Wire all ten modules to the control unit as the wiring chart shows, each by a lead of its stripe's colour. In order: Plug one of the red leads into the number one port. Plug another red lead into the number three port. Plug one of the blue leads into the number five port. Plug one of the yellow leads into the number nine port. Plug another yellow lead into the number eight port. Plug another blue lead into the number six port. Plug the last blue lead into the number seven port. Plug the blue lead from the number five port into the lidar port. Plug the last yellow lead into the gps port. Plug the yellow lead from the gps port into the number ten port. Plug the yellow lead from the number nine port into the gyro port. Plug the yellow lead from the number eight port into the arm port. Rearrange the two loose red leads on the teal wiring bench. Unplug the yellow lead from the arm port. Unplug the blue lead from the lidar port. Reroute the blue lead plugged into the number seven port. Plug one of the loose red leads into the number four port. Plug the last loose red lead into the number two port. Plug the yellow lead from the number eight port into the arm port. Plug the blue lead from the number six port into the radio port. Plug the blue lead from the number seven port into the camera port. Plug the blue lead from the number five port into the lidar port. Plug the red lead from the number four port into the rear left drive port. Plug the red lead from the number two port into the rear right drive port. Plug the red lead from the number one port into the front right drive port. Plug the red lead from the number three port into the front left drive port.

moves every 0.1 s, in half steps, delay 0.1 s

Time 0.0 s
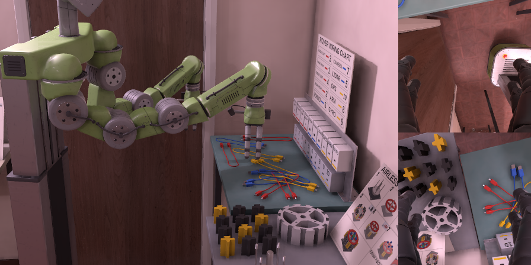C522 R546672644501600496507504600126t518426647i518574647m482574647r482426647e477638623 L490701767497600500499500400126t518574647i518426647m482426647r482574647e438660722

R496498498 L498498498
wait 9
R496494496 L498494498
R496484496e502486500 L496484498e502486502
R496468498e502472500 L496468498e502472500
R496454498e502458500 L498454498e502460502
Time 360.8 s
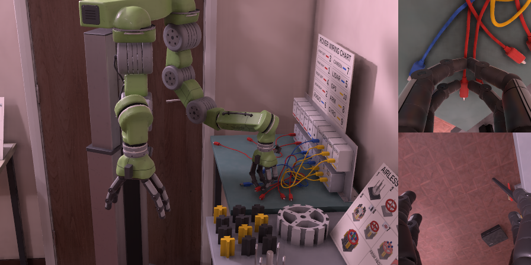C522 R459667532496600500597504475126t518426647i518574647m482574647r482426647e452631604 L562729671499600500575500433000t518507645i518497643m482488646r482512646e502668725

L470488483498502502500
L462486477498502502500
L458484475496502504500m500526487
L458482475t500487493i500517491
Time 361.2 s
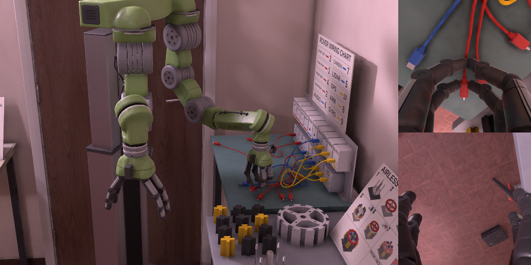C522 R459667532496600500597504475126t518426647i518574647m482574647r482426647e452631604 L555727666498600498574500433000t518507645i518497643m482488646r482512646e499667725

L460482475498502502500r500474487
L460484475498502504500m500525487
L459484473496502504500
L458484475496502504500
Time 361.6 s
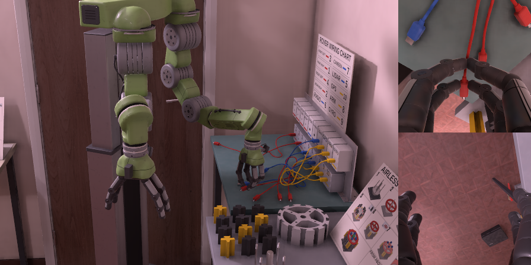C522 R459667532496600500597504475126t518426647i518574647m482574647r482426647e452631604 L547723660496600497573501432000t518507645i518497644m482488646r482512646e497666724

L458484475
L458486475498502504500
L464488479498502504500
L472490485
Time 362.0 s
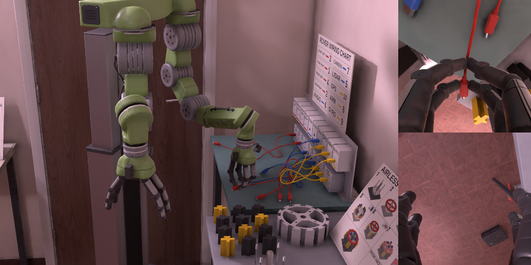C522 R459666532496600500597504475126t518426647i518574647m482574647r482426647e452631604 L539721655494600495572501431000t518507645i518497644m482488646r482512646e496665724

L480492490498500502500
L488494494i500516491
hold
hold
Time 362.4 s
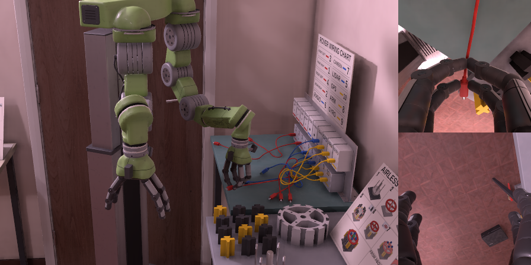C522 R459667532496600500597504475126t518426647i518574647m482574647r482426647e452631604 L535719652493600494572501431000t518507645i518497644m482488646r482512646e495664723

L498500502
hold
Li500517491
hold
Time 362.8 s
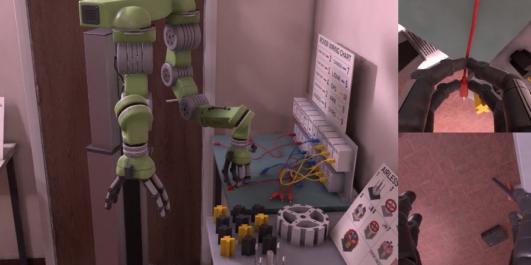C522 R459667532496600500597504475126t518426647i518574647m482574647r482426647e452631605 L534719652493600494572501431000t518507645i518497644m482488646r482512646e495664723

hold
hold
hold
Lm500525488
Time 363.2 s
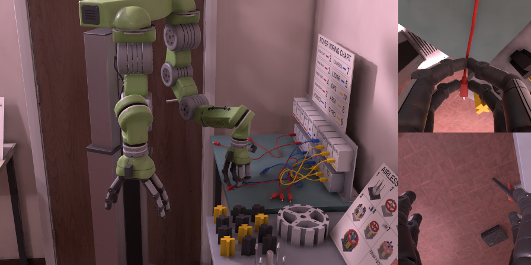C522 R459667532496600500597504475126t518426647i518574647m482574647r482426647e452631605 L534719652493600494572501431000t518507645i518497644m482488646r482512646e495664723

hold
hold
Li500516491
Lr500475487
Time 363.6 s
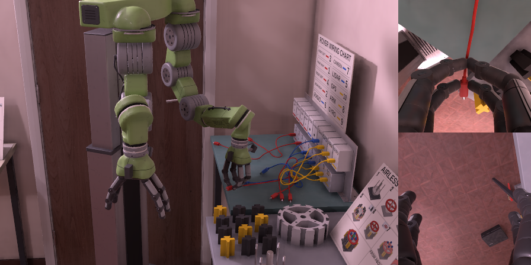C522 R459667532496600500597504475126t518426647i518574647m482574647r482426647e452631605 L534719652493600494572501431000t518507645i518497644m482488647r482512646e495664723

Lr500475488
hold
L498498502
L496498500t500488494
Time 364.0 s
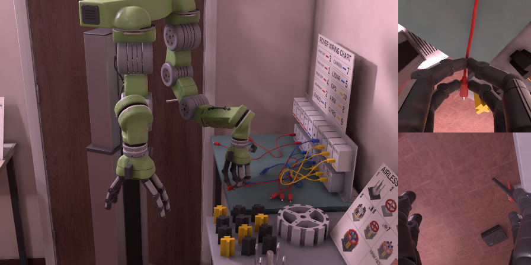C522 R459667532496600500597504475126t518426647i518574647m482574647r482426647e452631605 L534719652493600494572501431000t518507645i518497644m482488647r482512647e495664723

L494496496
L490496490498498500500m500524488
L486494484498496500500i500516492
L482494478500494500500
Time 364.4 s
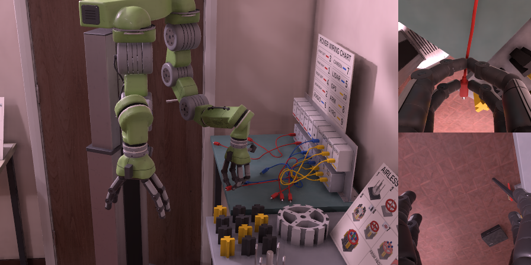C522 R459667532496600500597504475126t518426647i518574647m482574647r482426647e452631605 L533719650493600494573501431000t518507645i518497644m482488647r482512647e495664722

L477492472500494500500i500515492r500476488
L477492472500494500500
L477492472500494502500m500524489
L475492472498494502500
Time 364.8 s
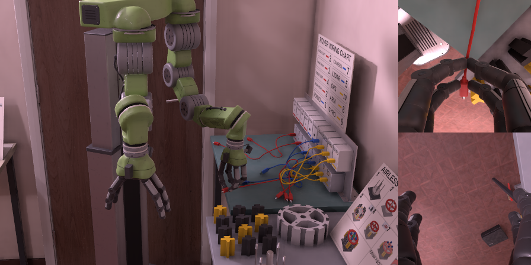C522 R459667532496600500597504475126t518426647i518574647m482574647r482426647e452631604 L530718645494600494575501434000t518507645i518497644m482488647r482512647e495663719

L475490472498494500500
L478492474m500523489r500476489
L480492474500496500500t500489495r500477489
L482494478500494500500i500514493
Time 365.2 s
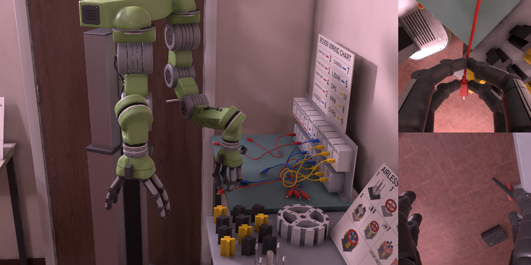C522 R459667532496600500597504475126t518426647i518574647m482574647r482426647e452631605 L525716638493600494578501437000t518507645i518497644m482488647r482512647e495661715

L486494484
L490496490498498500500i500513493m500522490r500478490
L494496496t500490495m500521490
L496498500i500512494m500520491r500479491
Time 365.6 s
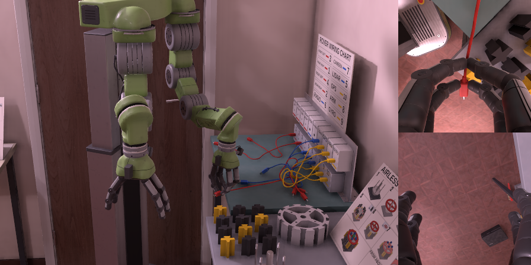C522 R459667532496600500597504475126t518426647i518574647m482574647r482426647e452631605 L523715635494600493580501440000t518507645i518497644m482488647r482512647e495660713

Li500511494r500480491
Lt500491496i500511495
Lm500519492
hold
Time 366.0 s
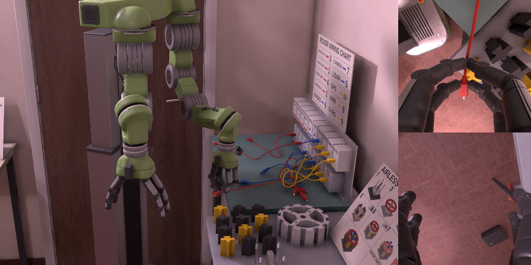C522 R459667532496600500597504475126t518426647i518574647m482574647r482426647e452631605 L523715635494600493580501440000t518508645i518497644m482488647r482512647e495660713

Lt500502501i500494503m500503500r500497500
Lm500504499
Li500495502m500505499r500496499
Lm500506498r500494498
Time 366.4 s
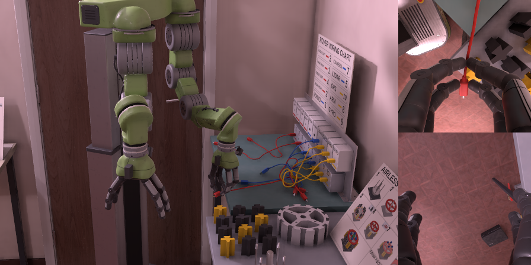C522 R459667532496600500597504475126t518426647i518574647m482574647r482426647e452631605 L523715635494600493580501440001t518509646i518492646m482487648r482513648e495660713

Li500499500m500507498r500493498
Lm500508498r500493497
Lr500492497
L498498500m500509497r500491497
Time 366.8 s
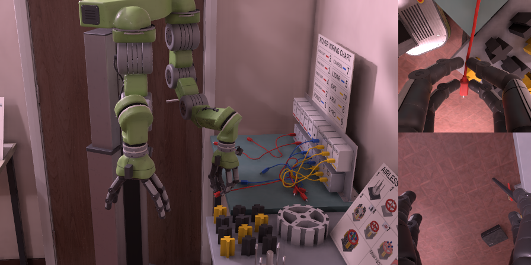C522 R459667532496600500597504475126t518426647i518574647m482574647r482426647e452631605 L523715635494600493580501440002t518509646i518491647m482487648r482513648e495660713

L494496496
L490496492m500510496r500490496
L488494490498500502500m500511496r500489496
L486492486m500511495
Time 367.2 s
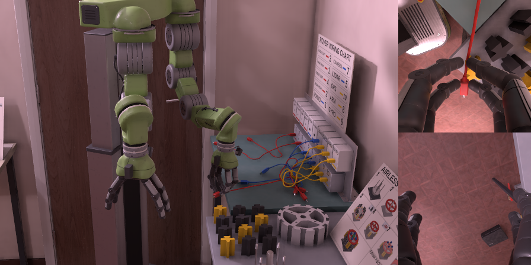C522 R459667532496600500597504475126t518426647i518574647m482574647r482426647e452631605 L522715633494600493580501439002t518509646i518491647m482487648r482513648e494660712

L484490482498500502500m500512495r500488495
L482490480498500502500r500487495
L482490482498500502500m500513494
L484492484496500502500r500486494
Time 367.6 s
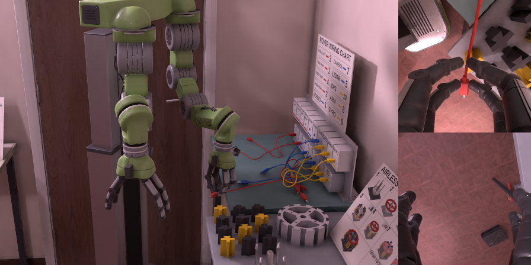C522 R460667532496600500597504475126t518426647i518574647m482574647r482426647e452631605 L518713629492599492580502439003t518510646i518491647m482488648r482513648e494659709

L488494488r500485494
L492496494m500514494
L494496498t500499500r500484493
Lm500515493
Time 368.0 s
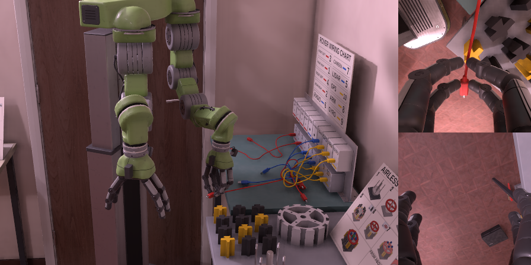C522 R459667532496600500597504475126t518426647i518574647m482574647r482426647e452631605 L517712627491599491580501439003t518510646i518491647m482488647r482513648e494658708

L498498500r500483492
Lm500516493r500483492
Lm500517493r500482492
Lt500501500r500482492
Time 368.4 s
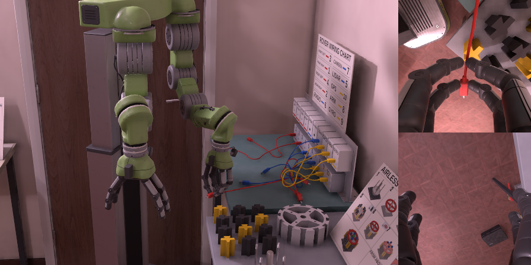C522 R459667532496600500597504475126t518426647i518574647m482574647r482426647e452631605 L516712626491599491580501439002t518509646i518491647m482488647r482512647e494658708

Lm500518492r500481492
L496498502
L496498500m500519492r500480491
L494496496500498500500
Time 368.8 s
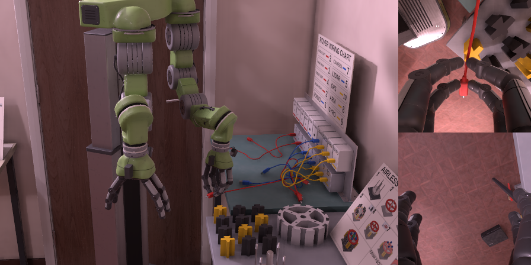C522 R459667532496600500597504475126t518426647i518574647m482574647r482426647e452631605 L516712626491599491580501439002t518509646i518491647m482488647r482512647e494658708

L490494492m500520491
L486494488498498502500m500521491r500479491
L484492484
L484492482498498502500m500522490r500478490
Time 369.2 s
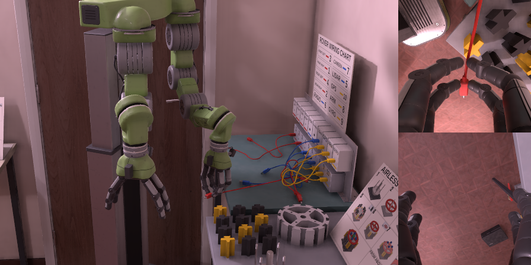C522 R459667532496600500597504475126t518426647i518574647m482574647r482426647e452631605 L514711624491599490580502441003t518510646i518491647m482488647r482512647e494657706

L484494482
L484494482498498500500t500499500m500522490r500477489
L484494486m500523489
L486494490498498502500r500476489
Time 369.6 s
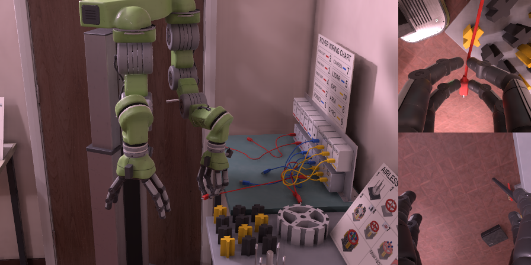C522 R460667532496600500597504475126t518426647i518574647m482574647r482426647e452631605 L512711620491599490581501442003t518510647i518491647m482488647r482512647e494656703

L490494492498498502500t500499500m500524489r500476488
L492494494r500475488
Lm500525488
hold
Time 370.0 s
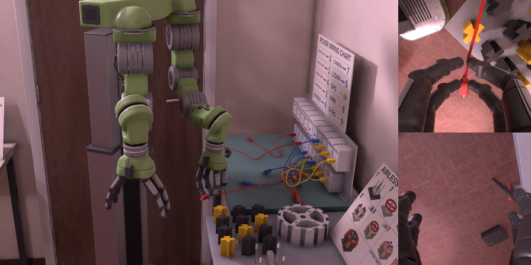C522 R460666532496600500597504475126t518426647i518574647m482574647r482426647e452631605 L511710619490599489582502442003t519510647i518491647m482488647r482512647e493656703

Lr500474487
Lm500526487
Lr500473487
Lr500473486
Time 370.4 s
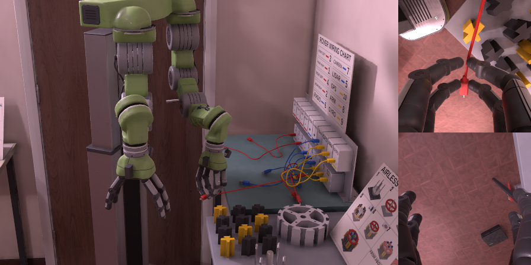C522 R459666532496600500597504475126t518426647i518574647m482574647r482426647e452631605 L511710619490599489582502442003t519510647i518491647m482488647r482512647e493656703

Lm500527487r500472486
Lt500498499m500527486
Lr500472485
Lm500528485r500471485
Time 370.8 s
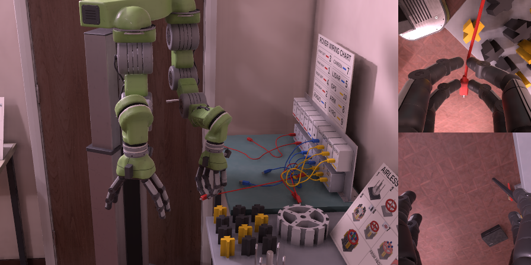C522 R459667532496600500597504475126t518426647i518574647m482574647r482426647e452631605 L511710619490599489582502442002t519509647i518491647m482488647r482512647e493656703

hold
Lt499499500m500529485r500470484
Lm500529484
hold
Lm500530484r500469483
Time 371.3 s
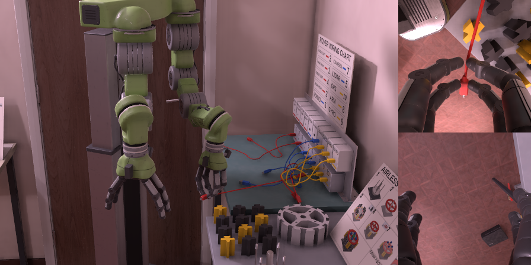C522 R459666532496600500597504475126t518426647i518574647m482574647r482426647e452631605 L511710619490599489582502442002t518509647i518491647m482488647r482512647e493656703

Lm500530483
hold
Lm500531482r500468482
hold
Lt500499499
Lm500532482r500467481
hold
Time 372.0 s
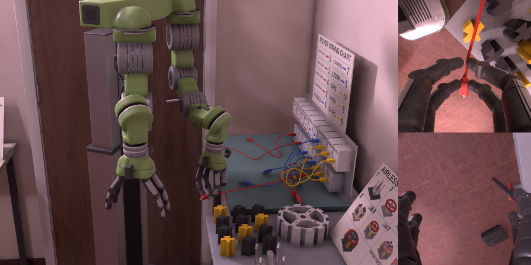C522 R459667532496600500597504475126t518426647i518574647m482574647r482426647e452631605 L511710619490599489582502442002t518509647i518491647m482488647r482512647e493656703

Lm500532481
Lm500533481r500466480
hold
Lt501500500m500533480
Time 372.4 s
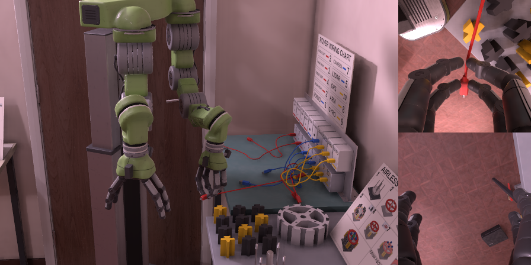C522 R459667532496600500597504475126t518426647i518574647m482574647r482426647e452631605 L511710619490599489582502442002t518509646i518491647m482488647r482512647e493656703

Lm500534480r500465479
hold
hold
Lt500499500m500534479r500464478
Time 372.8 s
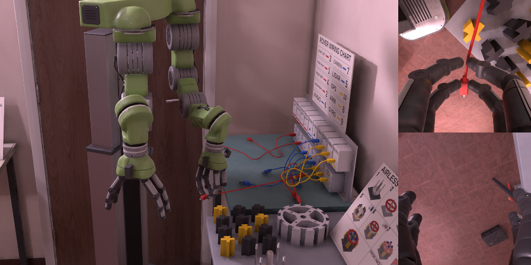C522 R459667532496600500597504475126t518426647i518574647m482574647r482426647e452631605 L511710619490599489582502442002t519509647i518491647m482488647r482512647e493656703

Lm500535479
hold
Lm500535478
Lm500536478
Lt499499500r500464477
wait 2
Lm500536477
